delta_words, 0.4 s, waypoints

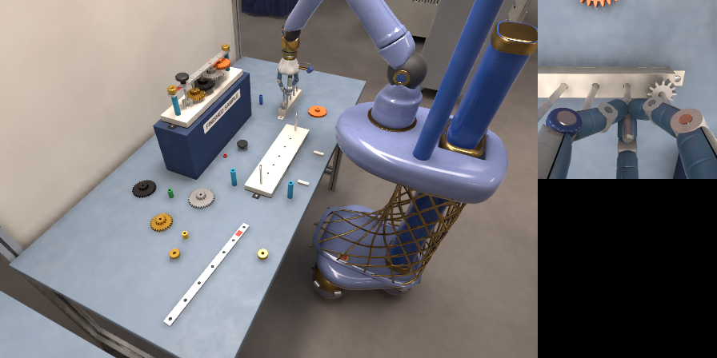R 78 727 1240, -1 100 0, -81 0 -59, 2, tips 0 -9 146, 8 4 146, -8 5 146. Base. Camera 822, 0 71 70, 100 0 0

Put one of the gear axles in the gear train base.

R left 2 up 95 near 10 tipaway 0 open 1t500514492i482490487m518490487
